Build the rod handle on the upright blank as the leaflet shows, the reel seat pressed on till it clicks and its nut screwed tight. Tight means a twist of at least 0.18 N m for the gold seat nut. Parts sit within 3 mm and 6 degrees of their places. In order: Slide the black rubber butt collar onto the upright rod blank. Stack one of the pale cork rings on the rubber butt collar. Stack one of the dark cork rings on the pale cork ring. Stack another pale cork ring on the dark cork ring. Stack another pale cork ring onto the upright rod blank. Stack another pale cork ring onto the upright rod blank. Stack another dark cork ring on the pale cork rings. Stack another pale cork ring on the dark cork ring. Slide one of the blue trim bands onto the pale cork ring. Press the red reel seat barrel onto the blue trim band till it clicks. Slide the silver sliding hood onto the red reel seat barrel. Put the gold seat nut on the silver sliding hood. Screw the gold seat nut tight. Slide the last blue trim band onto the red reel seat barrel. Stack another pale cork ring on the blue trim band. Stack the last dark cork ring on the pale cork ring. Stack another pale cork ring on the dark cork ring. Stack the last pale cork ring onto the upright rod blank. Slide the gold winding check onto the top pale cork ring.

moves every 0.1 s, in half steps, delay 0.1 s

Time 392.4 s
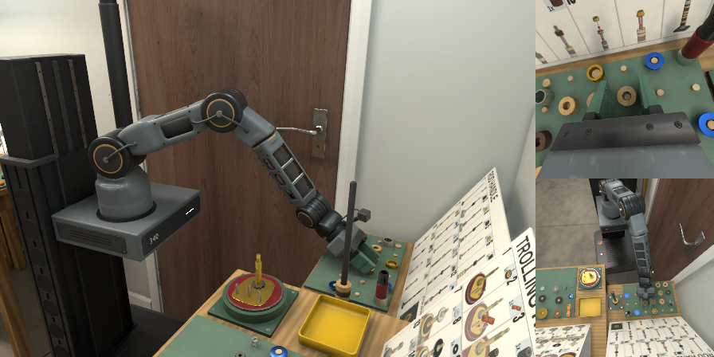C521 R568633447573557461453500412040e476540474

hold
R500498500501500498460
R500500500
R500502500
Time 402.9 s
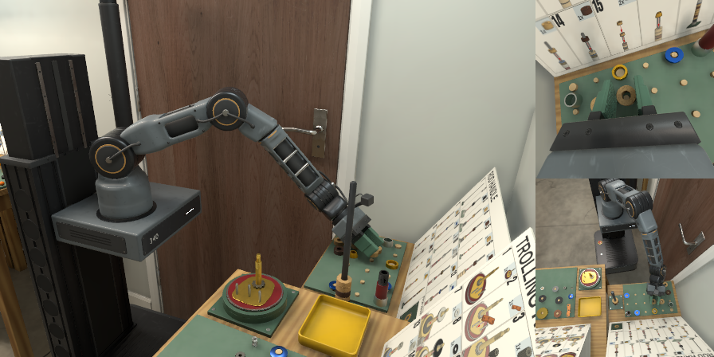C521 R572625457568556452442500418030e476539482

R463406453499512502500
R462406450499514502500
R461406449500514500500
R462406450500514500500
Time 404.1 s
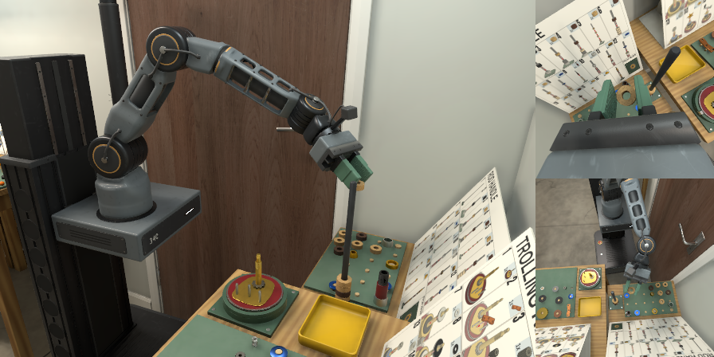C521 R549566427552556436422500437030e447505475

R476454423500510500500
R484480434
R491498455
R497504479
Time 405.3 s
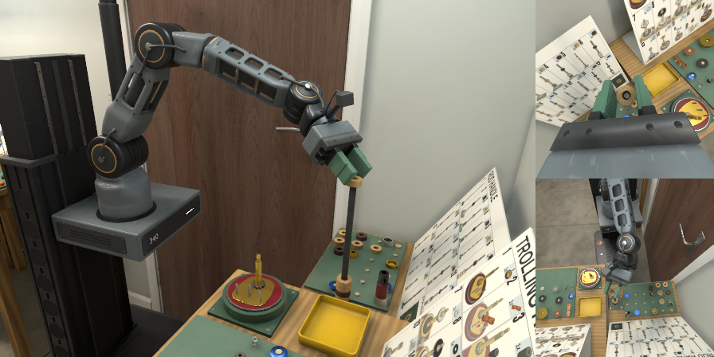C521 R543560409548556432418500442030e444504470

R500596500500500500500
R502606501
R504608502
R500608500
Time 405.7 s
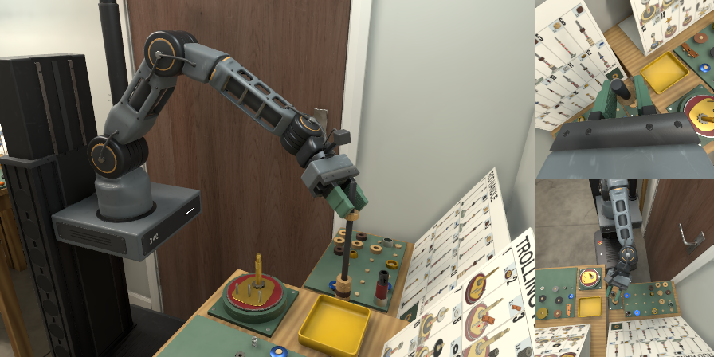C521 R543579409547556432418500443030e450509468

R497608501
R497600501
R499588502
R499564502
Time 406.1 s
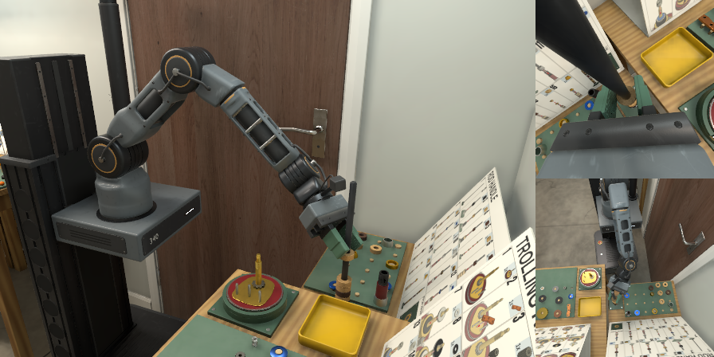C521 R543601409548556432418500442030e459518465

R499540502500500500514
R499518502500500500510
R500506500
hold
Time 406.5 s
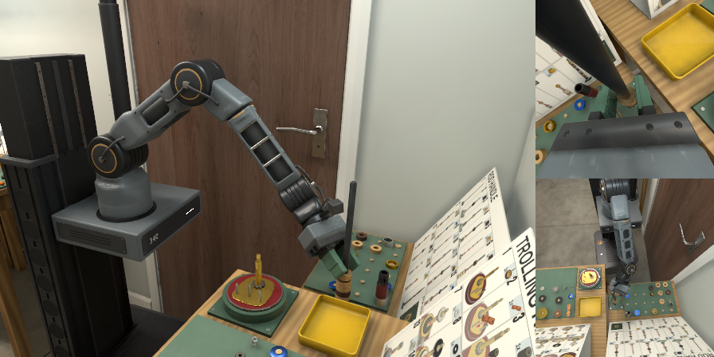C521 R543611409548556432418500442030e463523464

hold
R500500500
hold
hold
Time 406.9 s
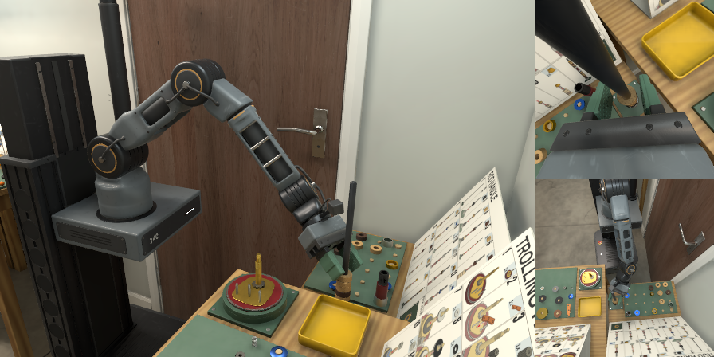C521 R543611409548556432418500442044e463523464

hold
R498500499500500500507
hold
R500500500
hold
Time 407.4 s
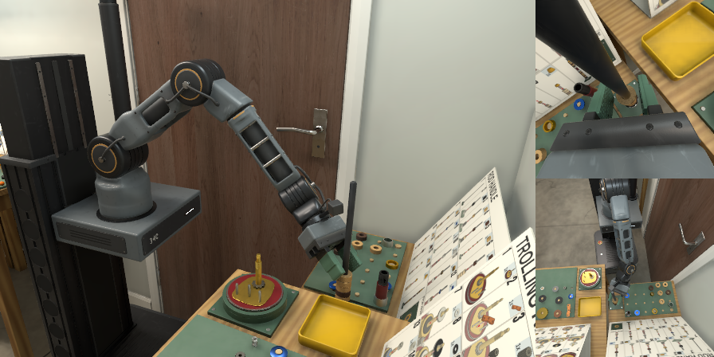C521 R543611409548556432418500442040e463523464

hold
hold
R491502513
R482508531
R479512559500496500500
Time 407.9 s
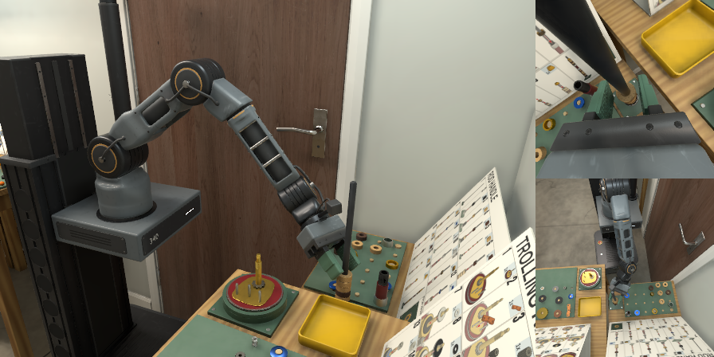C521 R542612411548556432418500442040e463523464

R489518580500492500500
R512520593500486500500
R535518596500480500500
R548518597500476500500
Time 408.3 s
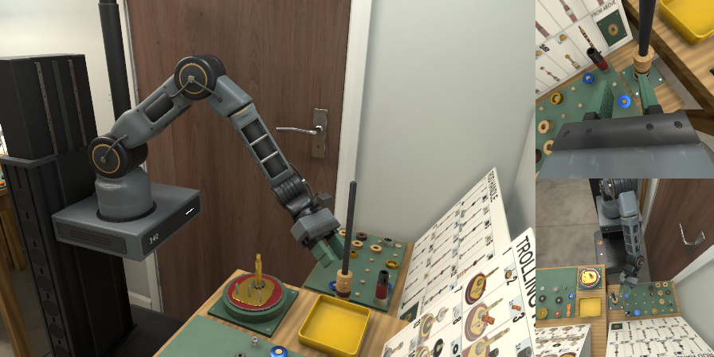C521 R542615428553556436423500436040e463521471

R551518599500476500500
R551520599500476500500
R551520599500476500500
R552518597500476500500
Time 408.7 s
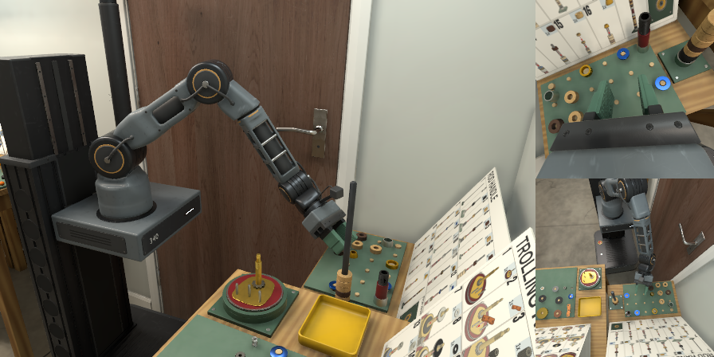C521 R552619450563556446435500424040e468524479

R554516598502476501500
R552518597503476499500
R549520594501476498500
R548520588500476500500
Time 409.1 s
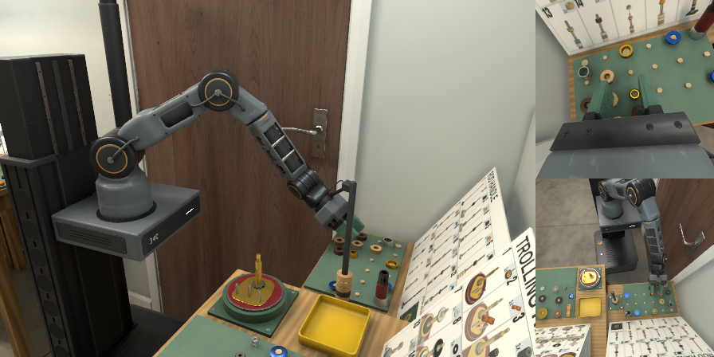C521 R564623470571556458449500414040e472530487

R546518583500478500500
R537512565500484500500
R525506544500490500500
R513500522501494498500
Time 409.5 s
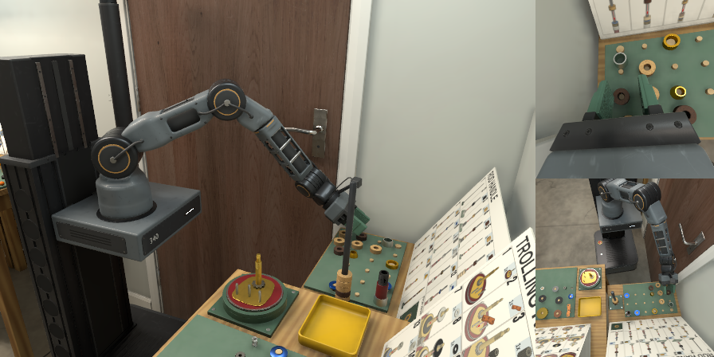C521 R572626486576556468461500408040e475538494

hold
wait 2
R501500498
R501502498
R502512501500496500500
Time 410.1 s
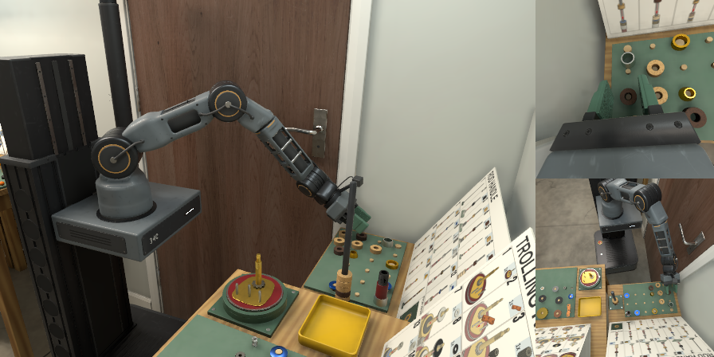C521 R573627488577556469463500407040e475539495

R502522501500490500500
R500530500
R498528499500496500500
R500518500
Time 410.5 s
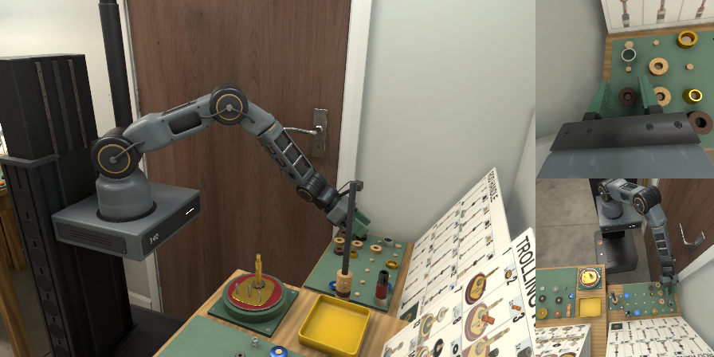C521 R574631488578556473467500406040e477541494

hold
hold
R500500500500500500460
hold
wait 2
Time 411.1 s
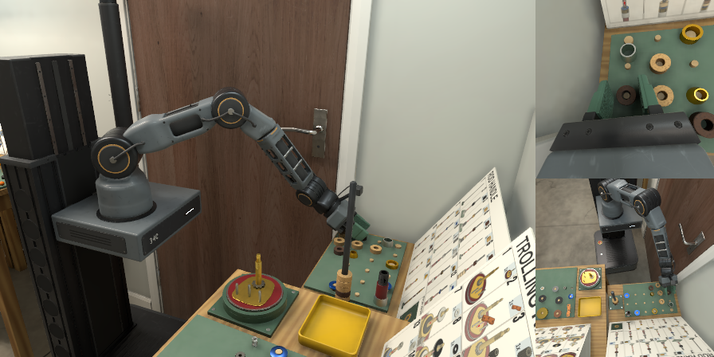C521 R574633488579556473468500405040e477543494

hold
hold
hold
hold
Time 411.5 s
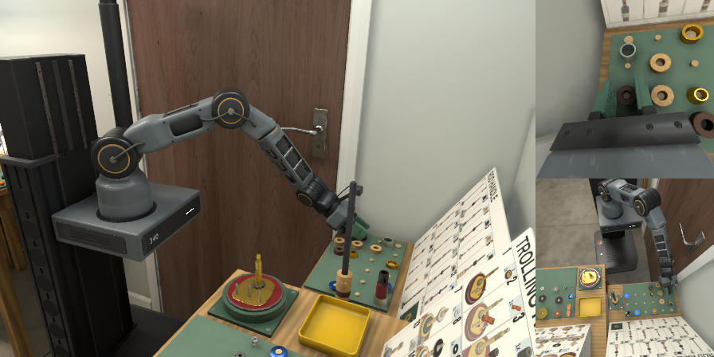C521 R574633488579556473468500405030e477543494

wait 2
R500482500
R497464496500502500500
R489440481500506500500
R481426462500510500500
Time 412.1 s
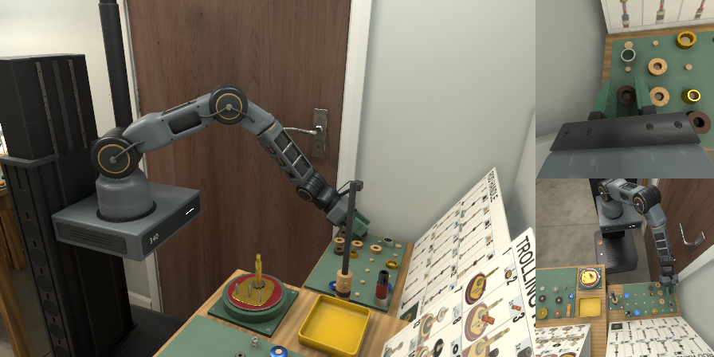C521 R573628487578556473467500406030e476540494

R475420443499514502500
R470422434499518502500
R470424431500520500500
R468424430500520500500
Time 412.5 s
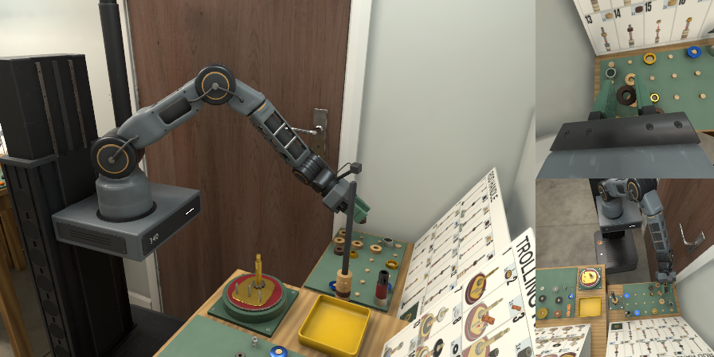C521 R568611475575556464457500410030e469527490

R468424430500520500500
R470424429500520500500
R472426430499520502500
R470426429499520502500
